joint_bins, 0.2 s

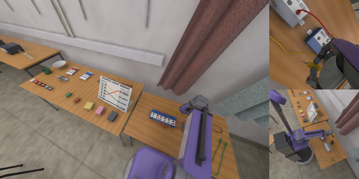R joints 10 85 10 16 -81 163, 590 -39 192, 69 25 -68, -72 10 -69, 0, tips 17 36 104, 19 58 104, 7 33 76, -8 29 69, -17 31 61. Torso joints 709. Base. Head 23 49. Camera 26 201 927, 61 26 -75, 39 -92 0

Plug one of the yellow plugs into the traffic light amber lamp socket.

128 128 128 128 128 128 0 128 128 128 128 128 128 128 128 128 128 128 128 128 128 128 128 90 125 128 128 128
